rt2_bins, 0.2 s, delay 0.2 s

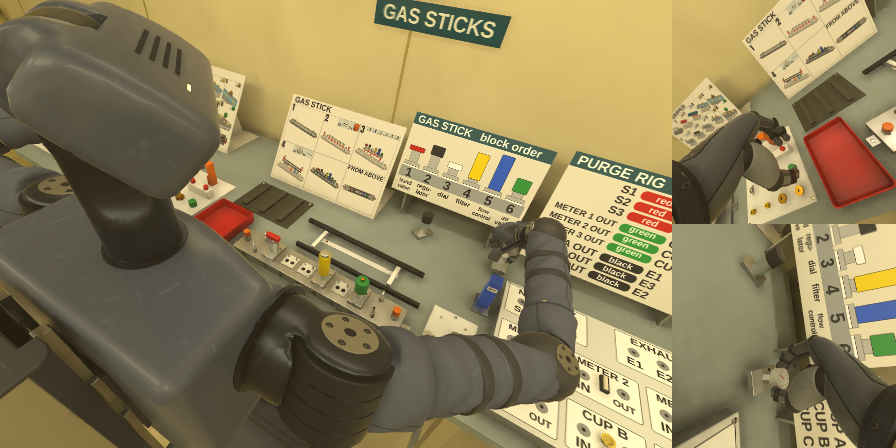R 713 -424 906, 30 -30 -91, 71 70 0, 26, tips 15 26 124, 24 66 125, 6 66 125, -10 40 61, -21 40 55. L 401 390 1034, 0 0 -100, -100 -1 0, 43, tips 15 -18 125, 23 -76 126, 6 -75 125, -10 -40 66, -21 -39 59. Base. Camera -71 -277 1520, 68 32 -66, 49 -87 8

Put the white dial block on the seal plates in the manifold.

0 107 158 137 128 128 127 226 128 128 128 128 128 128 128 128 128 128 129 127 128 129 127 128 128 128 128 128 128 142 128 128 128 128 128 128 128 128 128 128 128 128 128 128 128 128 128 128
